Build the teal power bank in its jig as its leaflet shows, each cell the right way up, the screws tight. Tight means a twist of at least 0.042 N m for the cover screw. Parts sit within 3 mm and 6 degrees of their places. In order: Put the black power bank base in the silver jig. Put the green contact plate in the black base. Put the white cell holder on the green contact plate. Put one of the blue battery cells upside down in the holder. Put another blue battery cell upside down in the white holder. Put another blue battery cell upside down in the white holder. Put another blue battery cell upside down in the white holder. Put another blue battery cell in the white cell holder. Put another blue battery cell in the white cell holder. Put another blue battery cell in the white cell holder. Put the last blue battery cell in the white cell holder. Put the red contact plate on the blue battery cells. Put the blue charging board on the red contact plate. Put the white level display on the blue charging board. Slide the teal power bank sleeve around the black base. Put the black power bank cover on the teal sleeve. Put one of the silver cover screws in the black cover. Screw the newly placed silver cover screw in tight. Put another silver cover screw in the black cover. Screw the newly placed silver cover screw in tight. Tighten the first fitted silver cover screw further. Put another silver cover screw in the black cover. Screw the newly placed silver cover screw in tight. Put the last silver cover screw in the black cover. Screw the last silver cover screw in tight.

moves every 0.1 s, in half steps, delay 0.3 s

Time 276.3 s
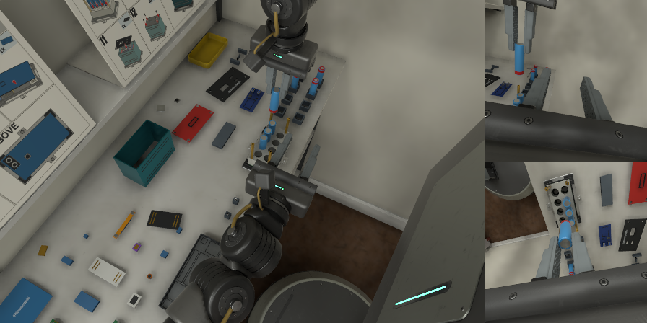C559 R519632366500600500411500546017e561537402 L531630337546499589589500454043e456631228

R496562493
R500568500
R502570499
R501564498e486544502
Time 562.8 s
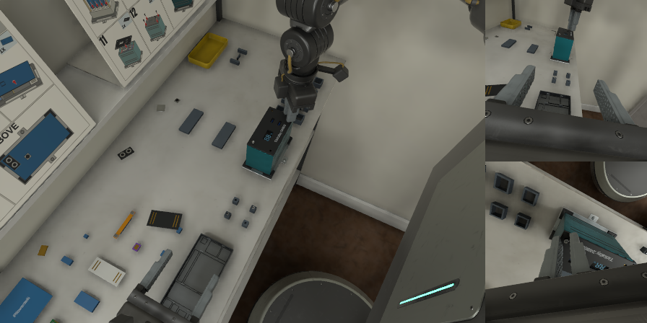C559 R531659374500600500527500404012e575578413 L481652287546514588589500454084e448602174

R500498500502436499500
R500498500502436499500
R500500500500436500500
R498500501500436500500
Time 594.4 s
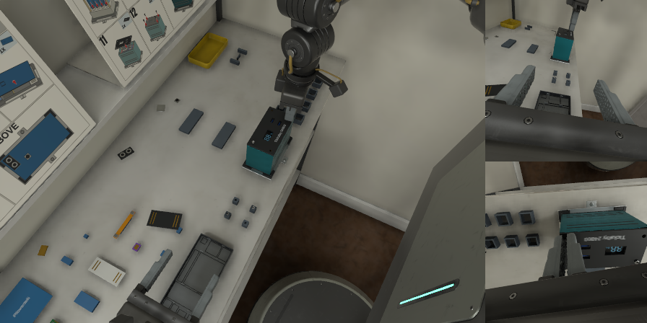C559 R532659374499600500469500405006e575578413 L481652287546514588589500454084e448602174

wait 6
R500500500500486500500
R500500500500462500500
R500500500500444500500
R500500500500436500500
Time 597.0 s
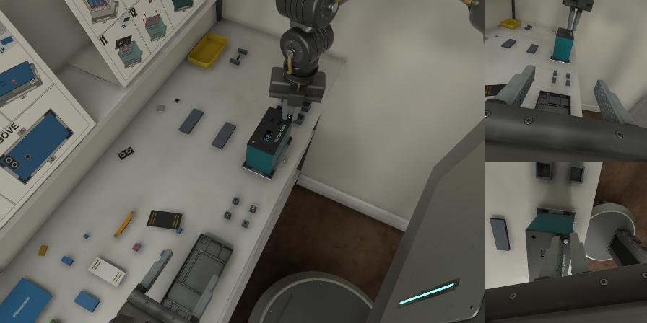C559 R532659374500600501600500492013e575578413 L481652287546514588589500454084e448602174

R500500500500436500500
R500500500500436500500
R500500500500436500500
R500500500500436500500
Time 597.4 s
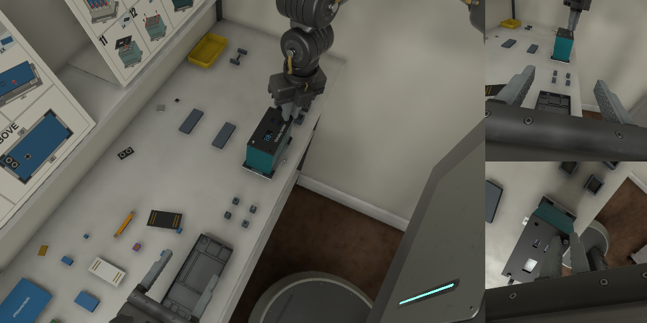C559 R532659375500600501592500538013e575578413 L481652287546514588589500454084e448602174

R500500500500436500500
R500498500502436499500
R500498500502438499500
R499500498500452500500
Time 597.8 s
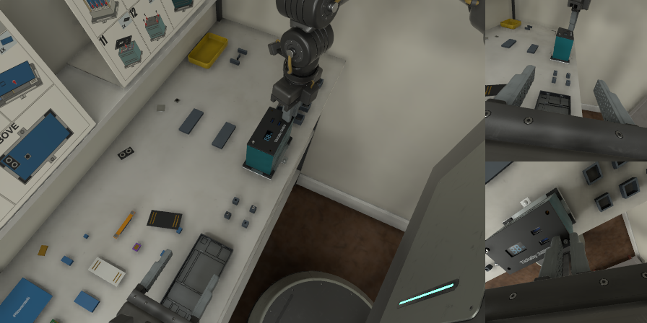C559 R531659375500600501565500576013e575578413 L481652287546514588589500454084e448602174

R502500499500474500500
hold
hold
hold
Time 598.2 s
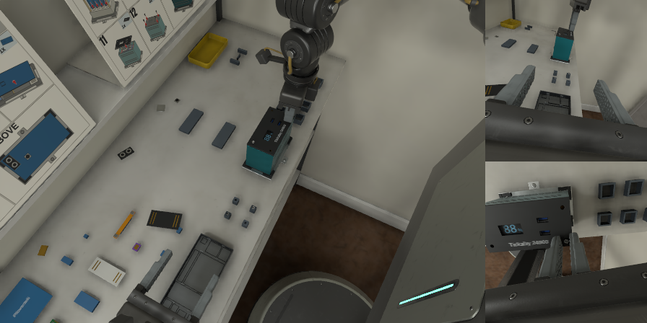C559 R531659374500600501532499595013e574578412 L481652287546514588589500454084e448602174

hold
R498500501
hold
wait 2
R499500498500500500497
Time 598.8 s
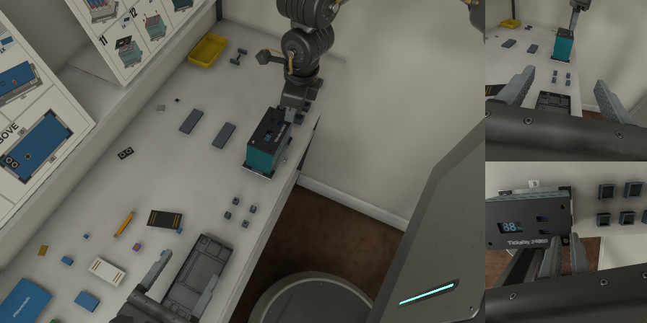C559 R532659375500600501531499595013e575578413 L481652287546514588589500454084e448602174

R499500498500500500497
R502500499500500500497
R502500501500500500497
hold
R500500500
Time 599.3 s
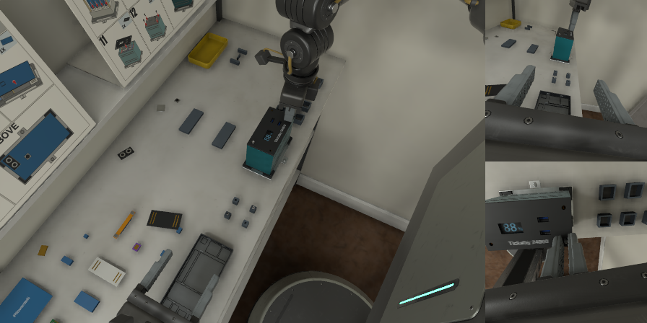C559 R531659374500600501531499595009e574578412 L481652287546514588589500454084e448602174

hold
R500500500500500500497
hold
hold
R500500500500500500505
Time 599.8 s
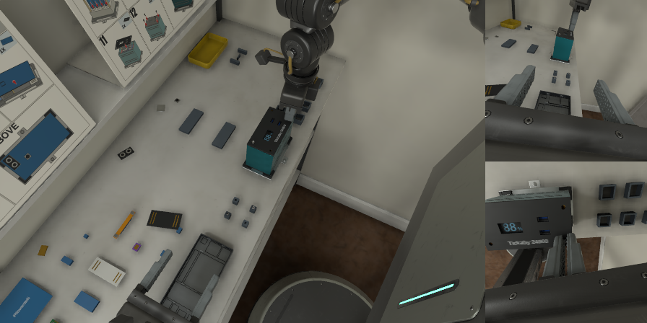C559 R531659374500600501531499595006e574578412 L481652287546514588589500454084e448602174

hold
hold
hold
hold
hold
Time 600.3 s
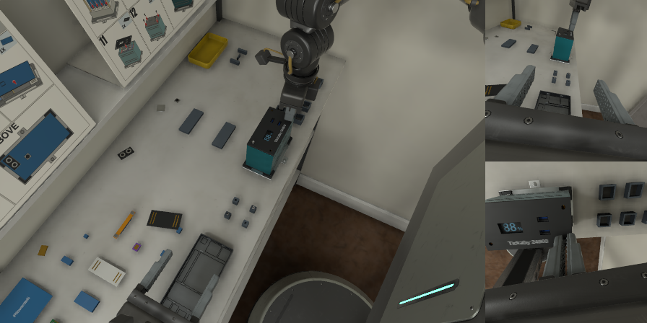C559 R531659374500600501531499595005e574578412 L481652287546514588589500454084e448602174

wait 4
R500500500500518500500
R500500500500550500500
R500500500500574500500
R500500500500582500500
R500500500498582501500
R500500500498582501500
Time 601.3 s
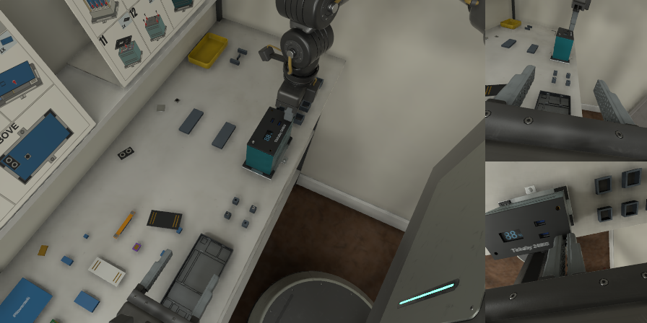C559 R531659374500600501551499586005e574578412 L481652287546514588589500454084e448602174

R500500500500584500500
R500500500500582500500
R500500500500582500500
R500500500500582500500
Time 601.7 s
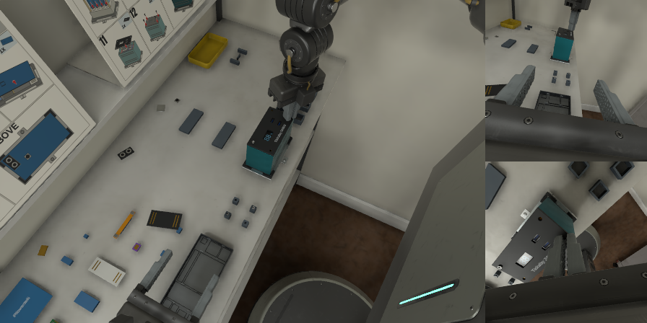C559 R531659374500600500591500542005e575578413 L481652287546514588589500454084e448602174

R500500500500582500500
R500500500500582500500
R500500500500582500500
R500500500500582500500
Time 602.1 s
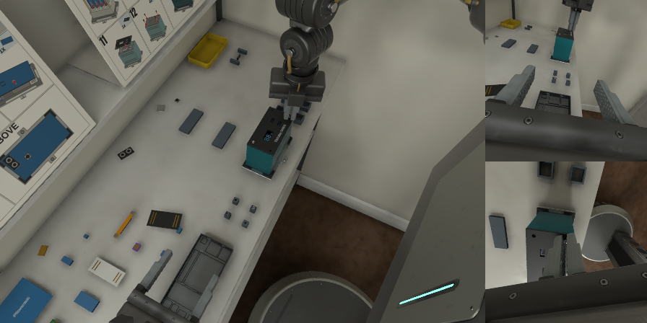C559 R531659374500600500599500483005e575578413 L481652287546514588589500454084e448602174

R500500500501582502500
R500500500501570502500
R500500500500550500500
R500500500500534500500
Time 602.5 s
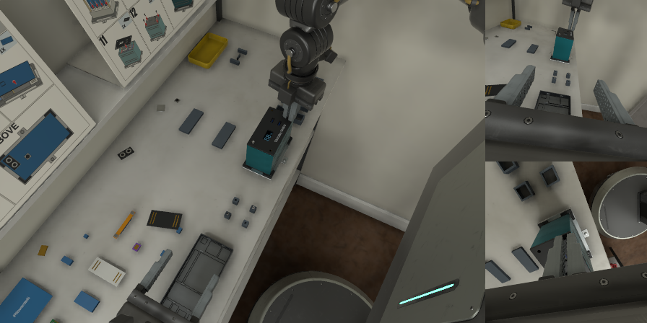C559 R531659374500600500572500431005e575578413 L481652287546514588589500454084e448602174

R500500500500528500500
R500500500500528500500
R501500502500528500500
R501500502500526500500
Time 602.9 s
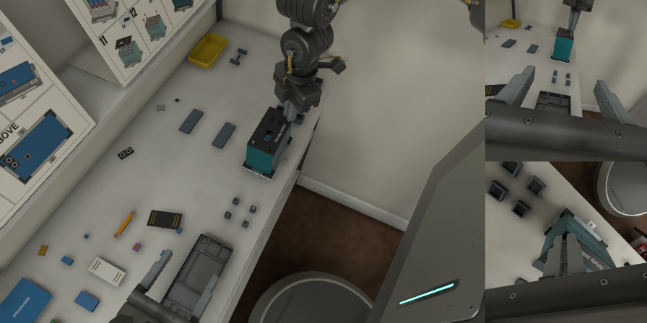C559 R531659374500600500544501410006e575578413 L481652287546514588589500454084e448602174

R502500501500526500500
R502500499500528500500
R502500499500540500500
R502500499500560500500
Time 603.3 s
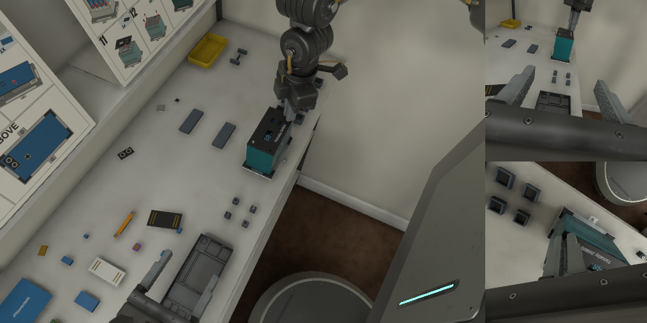C559 R531659374500600500525500403006e575578413 L481652287546514588589500454084e448602174

R502500499500574500500
R502500499500562500500
R500500500500534500500
hold
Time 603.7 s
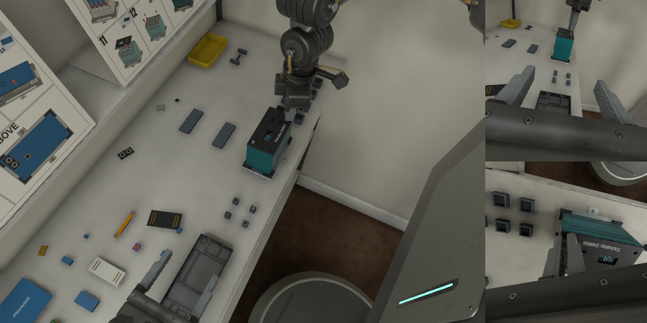C559 R531659374499600500490500400006e575578413 L481652287546514588589500454084e448602174

hold
R500500500500500500514
R500500500500500500507
hold
hold
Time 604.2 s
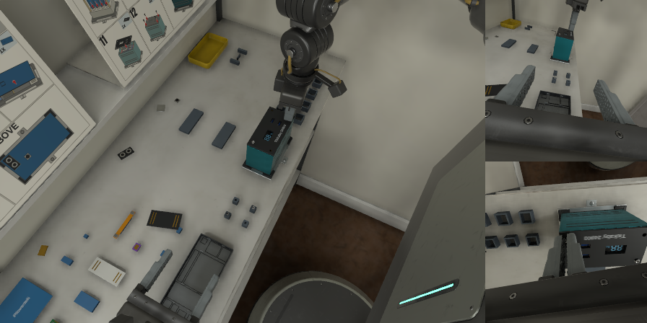C559 R531659374499600500469500405006e575578413 L481652287546514588589500454084e448602174

hold
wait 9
R500500500500486500500
R502500499500462500500
R502500499500444500500
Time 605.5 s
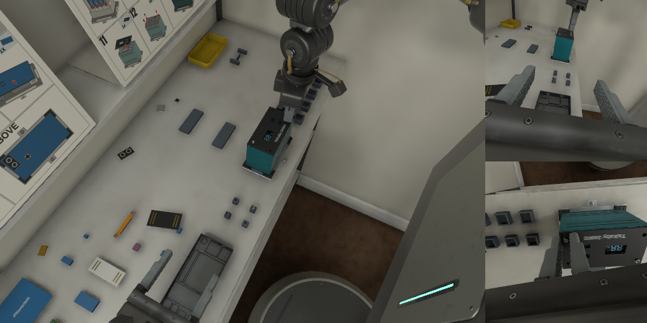C559 R531659374499600500469500405013e575578413 L481652287546514588589500454084e448602174

R500500500500436500500
R500500500500436500500
R500500500500436500500
R500498500500436500500
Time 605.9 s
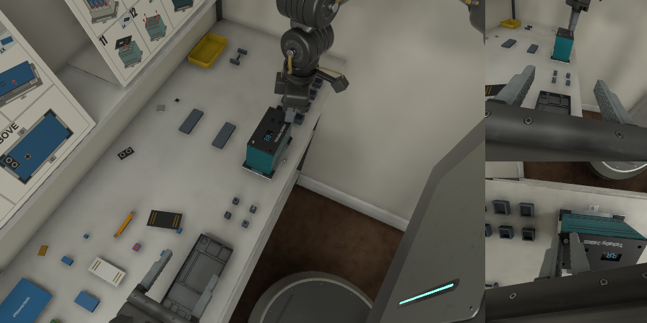C559 R531659374499600500492500400013e575578413 L481652287546514588589500454084e448602174

R500498500502436499500
R500500500502436499500
R502500499500436500500
R502500499500436500500
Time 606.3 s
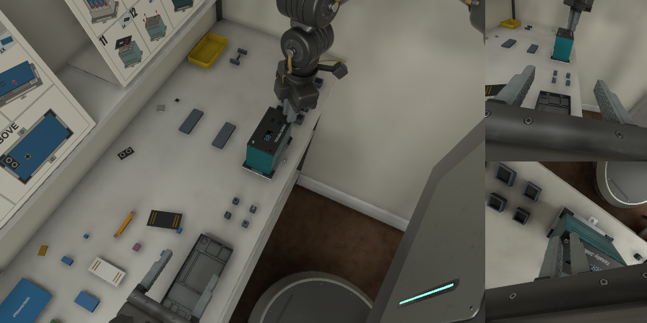C559 R531659374499600500537500407013e575578413 L481652287546514588589500454084e448602174

R500500500500436500500
R500500500500436500500
R500500500500436500500
R502500499502436499500
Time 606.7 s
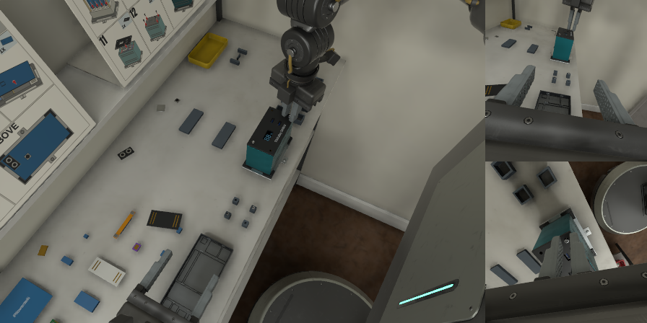C559 R532659374499600500575501434013e575578413 L481652287546514588589500454084e448602174

R500500500502436499500
R500500500500436500500
R500500500499438498500
R500500500499436498500
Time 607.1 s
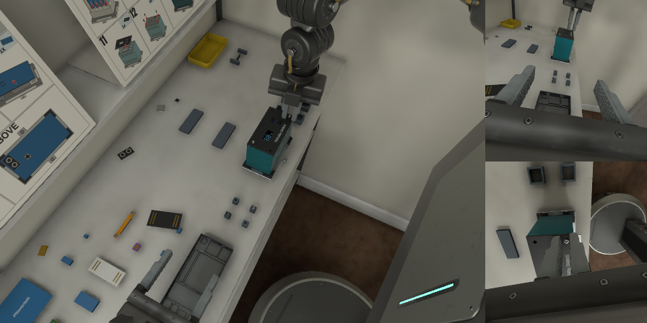C559 R532659374499600500597501475013e575578413 L481652287546514588589500454084e448602174

R499500498500436500500
R500500500500436500500
R500500500500436500500
R500498500500436500500
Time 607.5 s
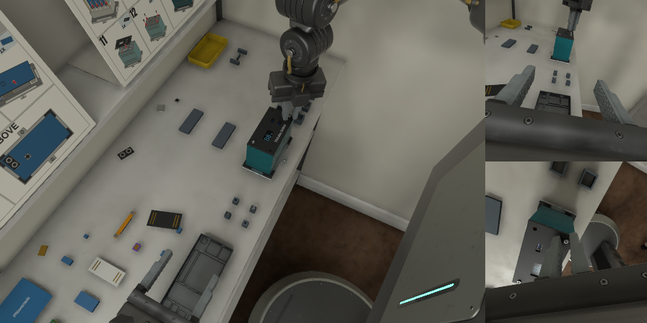C559 R531659374500600500598500521013e575578412 L481652287546514588589500454084e448602174

R500500500500438500500
R502500499500436500500
R502500499500436500500
R500500500500436500500
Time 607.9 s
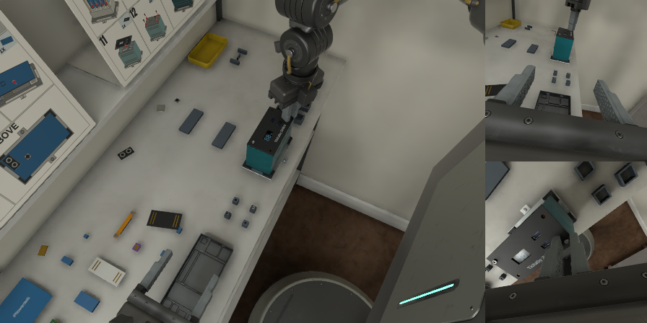C559 R531659374500600500582500558013e575578412 L481652287546514588589500454084e448602174

R500500500500452500500
R500500500500476500500
hold
hold
